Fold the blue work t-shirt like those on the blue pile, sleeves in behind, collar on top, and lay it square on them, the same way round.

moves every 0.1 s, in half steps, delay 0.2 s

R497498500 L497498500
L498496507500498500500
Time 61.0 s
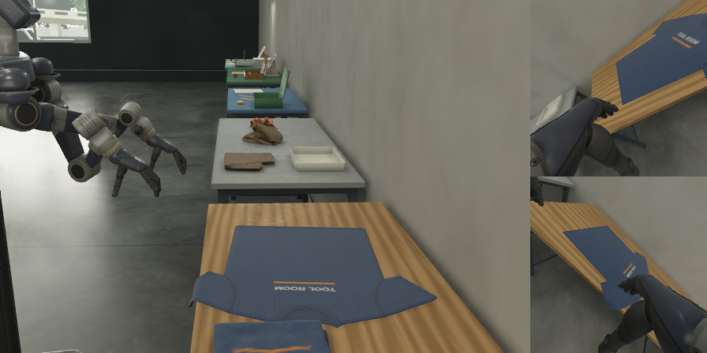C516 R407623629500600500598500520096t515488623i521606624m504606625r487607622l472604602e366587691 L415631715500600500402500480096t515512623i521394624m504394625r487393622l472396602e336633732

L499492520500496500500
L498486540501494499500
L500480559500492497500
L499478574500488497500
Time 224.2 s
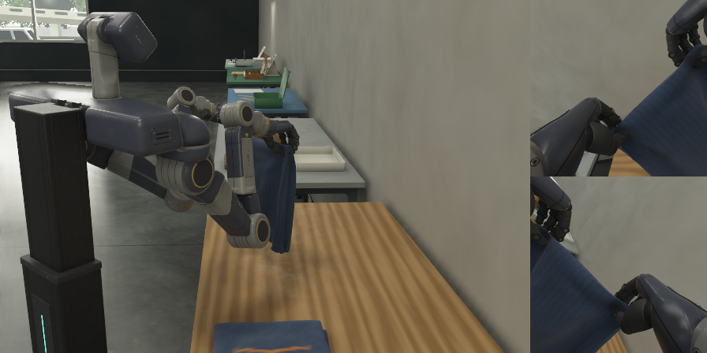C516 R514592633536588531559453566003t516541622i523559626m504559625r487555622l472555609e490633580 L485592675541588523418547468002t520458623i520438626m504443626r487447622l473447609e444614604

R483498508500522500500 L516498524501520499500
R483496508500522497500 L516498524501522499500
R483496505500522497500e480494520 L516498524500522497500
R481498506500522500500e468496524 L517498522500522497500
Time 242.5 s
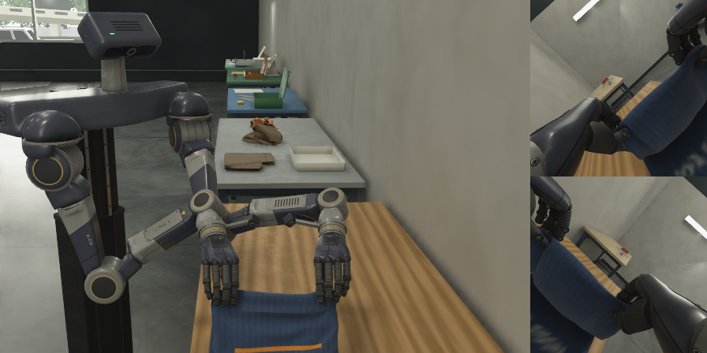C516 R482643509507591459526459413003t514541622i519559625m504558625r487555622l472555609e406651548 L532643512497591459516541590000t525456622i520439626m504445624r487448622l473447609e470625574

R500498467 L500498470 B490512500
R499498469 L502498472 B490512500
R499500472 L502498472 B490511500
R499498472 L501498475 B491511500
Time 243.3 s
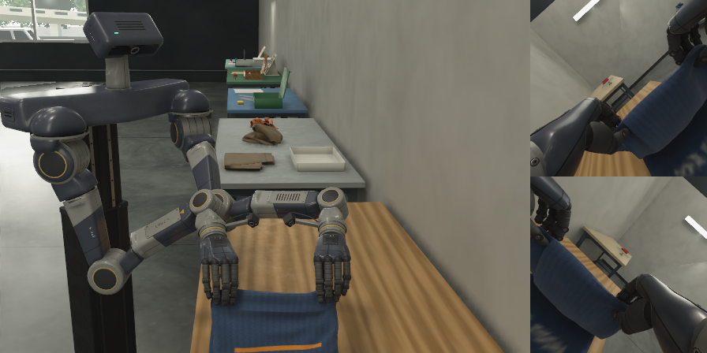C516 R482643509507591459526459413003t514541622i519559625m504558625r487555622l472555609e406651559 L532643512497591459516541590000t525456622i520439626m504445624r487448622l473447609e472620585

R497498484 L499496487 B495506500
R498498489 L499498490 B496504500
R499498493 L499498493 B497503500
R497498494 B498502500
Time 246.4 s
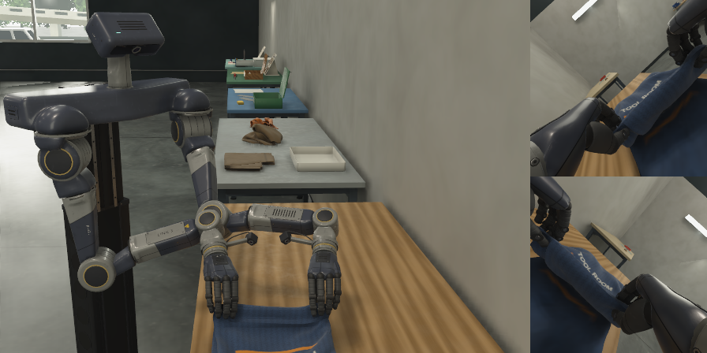C516 R481664531507591459526458413003t514541622i519559625m504558625r487555622l472555609e396654566 L531664534498591458516541590000t525456622i520439626m504445624r487448622l473447609e468634601

R495524531 L497524530e501522528
R497522527 L497524530e500518524
R497520524 L497520527e502514523
R496514520 L497514521e503512521
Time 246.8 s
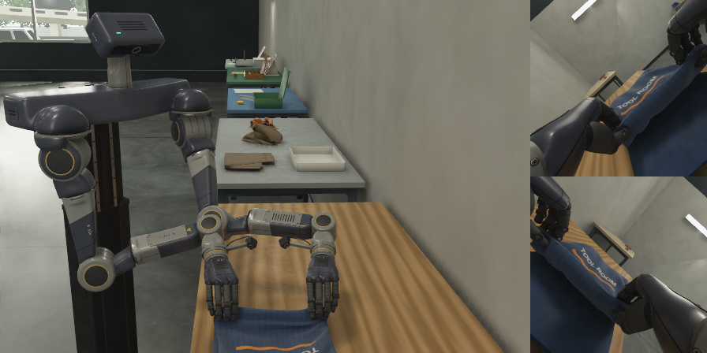C516 R481670538507591459526458413003t514541622i519559625m504558625r487555622l472555609e395654567 L531670541498591458516541590000t525456622i520439626m504445624r487448622l473447609e467638606

R496510514 L496510514e502510517
L498504507
R497500503
hold
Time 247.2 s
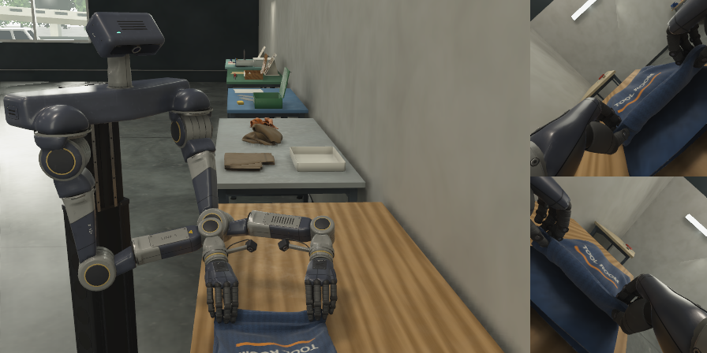C516 R481674542507591459526458413003t514541622i519559625m504558625r487555622l472555609e395654567 L531673545497591458516541590000t525456622i520439626m504445624r487448622l473447609e467641611

hold
hold
Le504504507
Le506508516
Le509508519
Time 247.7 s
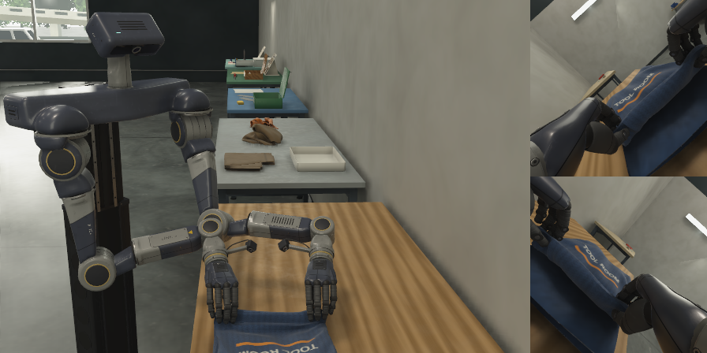C516 R480674542507591459526458413003t514541622i519559625m504558625r487555622l472555609e395654567 L531674545497591458516542590000t525456622i520439626m504445624r487448622l473447609e467641611

R499498501 L498500504
R497502505497500500500 L497504505497500500500
R497506508494500500500 L497506508494500500500
R495510512493500498500 L496508514492498500500
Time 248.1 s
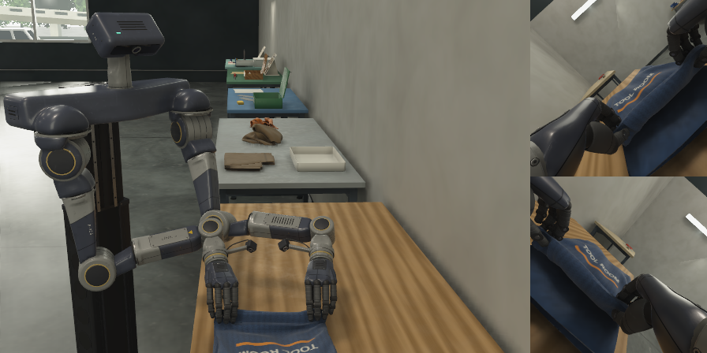C516 R481674542507591459526458413003t514541622i519559625m504558625r487555622l472555609e395654567 L531674545497591458516541590000t525456622i520439626m504445624r487448622l473447609e468643614

R495512515490500498500 L496512517492498500500
R493512517489500499500 L495514518489500499500
R495512518489500499500 L495514518489500499500
R495514518489500499500 L495516518489500499500e497510521
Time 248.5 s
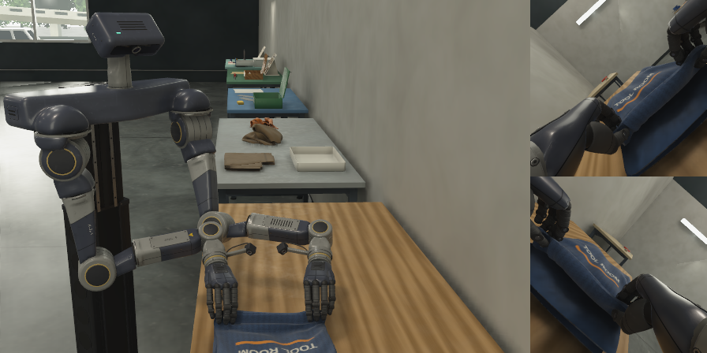C516 R480676544508588454526453415003t514541622i519559625m504558625r487555622l472555609e394654567 L530676548498589454515546587000t525456622i520438626m504445625r487448622l473447609e466645616

R495512515492500500500l500499500 L496514517492500500500r500501500e502510523
R495508512494500500500t504524489 L496512514494500500500e502506517
R494506508496500501500 L495510510e502504511
R496506504499500501500 L497508505499500501500
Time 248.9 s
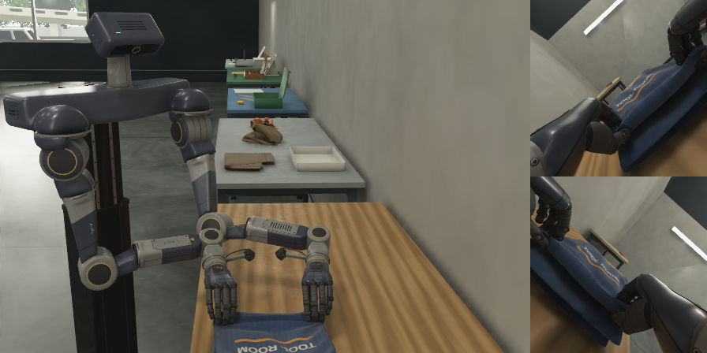C516 R479678547509584447525446419003t515541622i519560625m504558625r487555622l472555609e395654568 L530678550499584446516554583000t525457622i520438626m504445625r487448622l473447609e465647620

Rr500498499 L498508504501500501500
L497506503
hold
Ri501481494 Lm501508497
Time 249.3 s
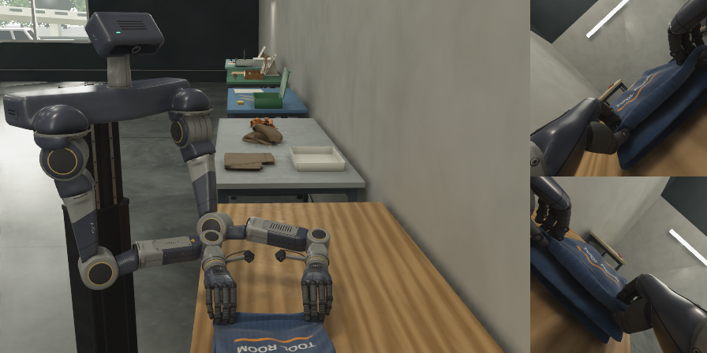C516 R479679548509583445525445421003t515541623i519560625m504558625r487555622l472554609e395654568 L530678551499583444516556582001t525457623i520438626m504445625r487449622l473447609e465647621

R497502503t503520492i501484495m501493498r500499500l500501500 Lt494481492i501517494m501506498r500499500l500499500
R497500503t501506498i500492497m501498499r500503500l500505500 L497504505t492495498i501510497m500501499r500495500l499495500
Rt499495501i499499499m500502500r501506499l500506500 Lt491507501i501503499m500496500r500493499l500495500
R500500503t499494501m500501500l500506500 L496502504t490507501i500504499m500498500r500494500l500494500
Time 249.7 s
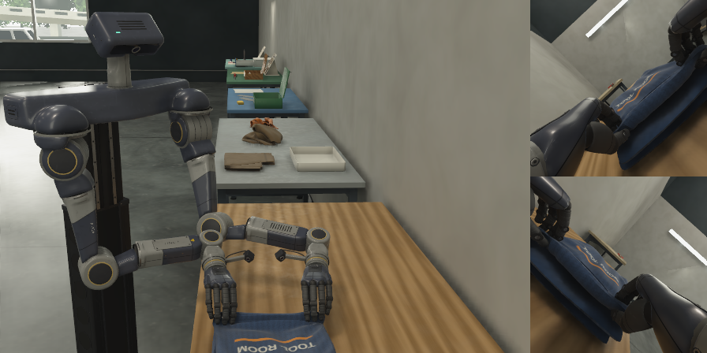C516 R479679548509583445525445421004t516540623i522560626m504558625r487555622l472555609e395654568 L530678551499583444516555582002t525458623i521438626m504444625r487448622l473446609e465647621

R497498503t499489501i500503499m500505500r500507500l500507500 L497500503t491511500i500498499m500493500r500491500l501493500
R497498503t499491501i500501499m500503500r500503500l500504500 L497498503t493506500i500501499m500496500r500496500l500495500
R499498501t499486500i500507499m500508500r500506500l500507500 Lt495512500i500494499m500490500r500492500l500492500
R499498501t499489501i500503500m500503500r500502500l500503500 L499498501t497508500i500497499m500497500r500497500l500496500
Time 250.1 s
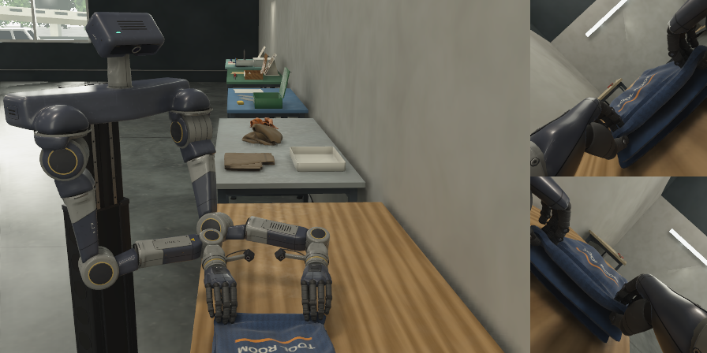C516 R479678549509583445525445420013t515534624i521562625m504562625r488563622l472564609e395654568 L529678552498583445516555582015t516467624i521437626m504438625r487438621l473438609e465647622

R499498501t500484500i500507500m500506500r500507500l500507500 L499498501t498514500i500491499m500494500r500493500l500492500
R499498501t500486501i500504501 L497498503t499512500i500495500m500497500
Rt500486500 Lt500511500
Rt500489501 Lt501508501i500500501
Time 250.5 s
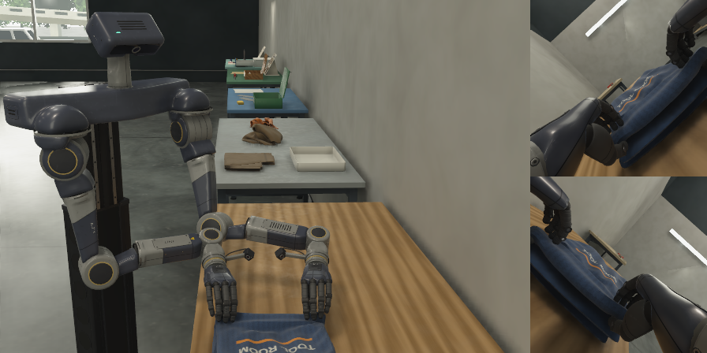C516 R479678549509583445525445420028t515525623i521569625m504569625r488568621l472570609e395654568 L530678552498583445516555582030t512476623i521431625m504431625r487432621l473430609e465647622

R499502501 Lt502507501
Lt503506501
Rt500493502 Lt503505501
R498504504t501498501i500497499m500499500r500495500l500495500 L497502503t503501501i500502500m500501500r500505500l500505500
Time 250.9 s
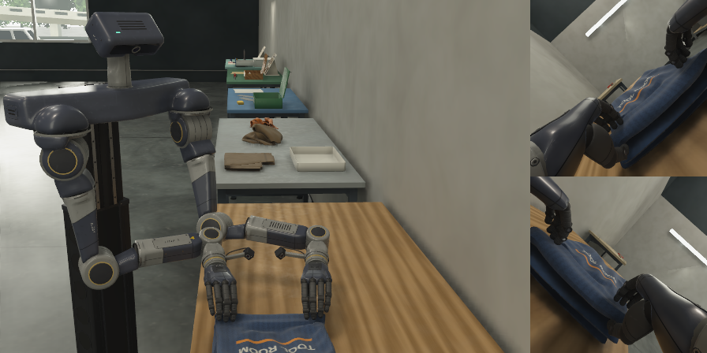C516 R479677549509583445525445420034t515521623i521571626m504570625r488571621l472572609e395654568 L529677552499583445516555582035t512479623i521429626m504430625r487429621l473427609e465647622

R498502510t501505500i500495499m500498500r500494500l500494500 L497500508t503495500i500504499m500502499r500506500l500506500
R496500517 L496500520t503494500i500504499r500504500e501506516
R496496528t501501500i500499500m500500499r500501500l500501500 L496496528t502498500i500501500m501500500r500499500l500499500e501510526
R497492535503500500500t500496501i500506501m500504500r500507500l500508500 L495490534500500500500t500504501i500495501m500496501r500493500l500493500e499510525
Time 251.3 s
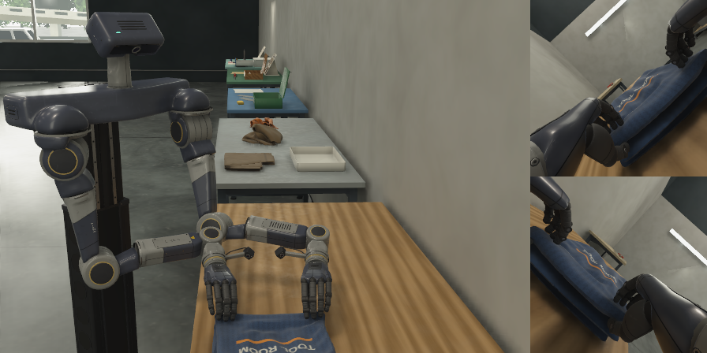C516 R479678550508583445526445420028t515525624i521567625m504569625r488566621l472567609e396654568 L529678554498584445516554582030t514476624i521432625m504431625r487434621l472432609e465648622

R494488535t500494501i500508501m500506501r500509500l500510500 L497486535503500500500t500506501i500493501m500495501r500491500l500491500e499506520
R495480531504500499500t500494500i500507500m500505500r500508500l500508500 L497480530506500500500t500506501i500494500m500495500r500492500l500492500e502504517
R496472522508500500500t500496500i500504500m500503500 L499472523508500500500t500504500
R496464514511500501500t500497500i500503500m500502500r500503500l500502500 L496464514511500501500t500503500i500497500m500497500r500497500l500497500
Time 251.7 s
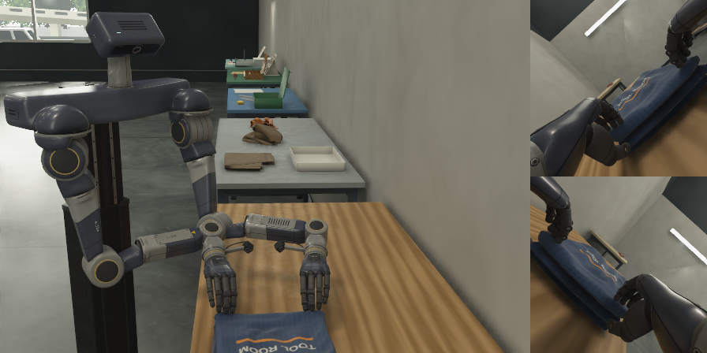C516 R478676558508584447526446420037t515521625i521573626m504573626r488573622l472575609e397653569 L529676561498584446516553583037t515479624i521427626m504427626r487427621l472425609e464650628

R498456504514500501500m500502500 L497456505513500502500i500498500
R497454497514500501500t500498500i500502500m500502500l501502500 L497454497514502501500t500502500i500498500m500498500l500498500
R498456489514500501500r500501500 L501454489514500501500
R498458483513500499500m500501500 L500458482514500501500i500499500r500499500
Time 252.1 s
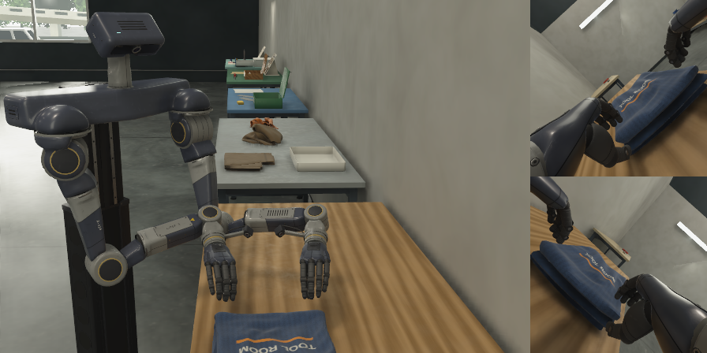C516 R478668560508589455526454415043t515518624i521576626m504576625r488577622l472578609e399653570 L529668564498589454515546588043t515482624i521424626m504424625r487423621l472421610e465650628

R497460476511500501500t500499500 L500458476511500501500t500501500
R499460472513500502500t500499500i500501500m500501500r500501500l500501500 L499460472511500501500t500501500i500499500m500499500r500499500
R499462469514500501500 L500460470514500501500
R498462467513500499500t500499500m500501500r500501500 L502462469514500501500t500501500i500499500r500499500l500499500
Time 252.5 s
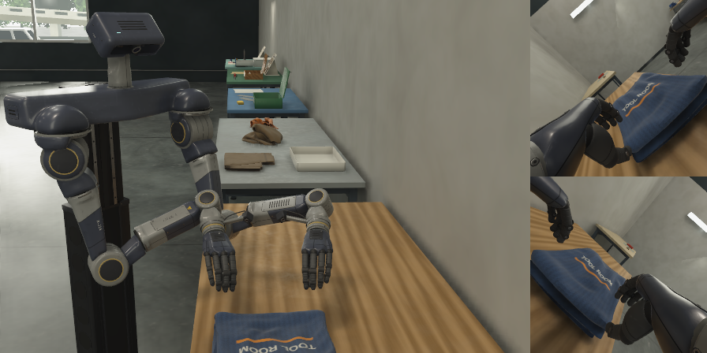C516 R478659557507593463527463411046t515516624i521577626m504577625r488578621l473580609e401652570 L530659560497593463515537592046t515484624i521423626m504423625r487422621l472420610e470647624

R498462467511500501500 L500462467511500501500
R499462469511500501500t500499500i500501500m500501500r500501500l500501500 L500462467511500501500t500501500i500499500m500499500r500499500l500499500
R497464470511500501500 L500464470513500499500
R499466472511500501500t500499500r500501500 L502466472513500499500t500501500r500499500l500499500
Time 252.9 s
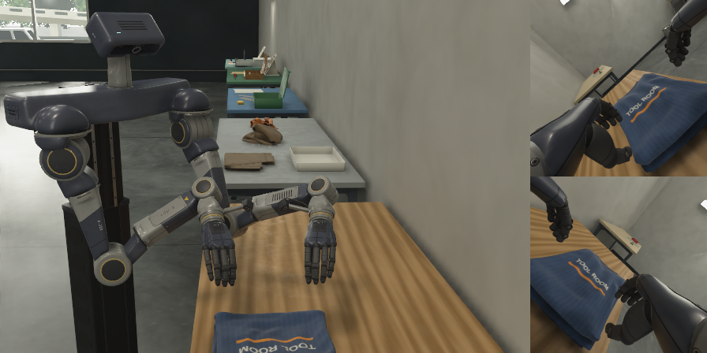C516 R478651550507596473527472408047t515516624i521578626m504578625r487579621l473581609e404652569 L530651553496596472515528595047t515484624i521422626m504422625r487421621l472419610e475642618

R499468474511500501500 L500468473511500501500
R498474477508502500500 L498470477508500500500
R498480483506502500500 L498478483506500500500
R496486490504500499500 L499486490503500500500
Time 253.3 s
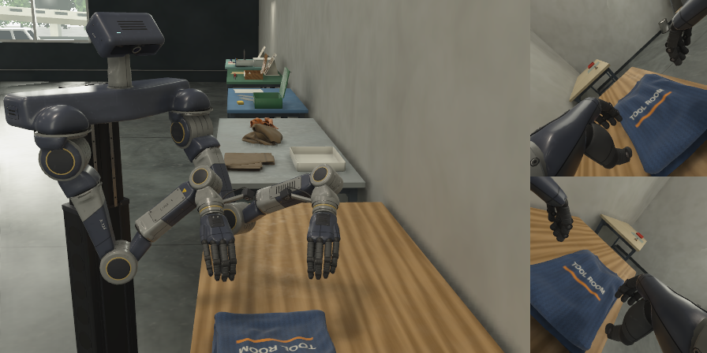C516 R478644544506598482527481406049t515515624i521579626m504579625r487579621l473581609e408650569 L531644547496598481515519597049t515485624i521421626m504421625r487421621l472419610e480636613

hold
R497498500 L497496500
hold
hold
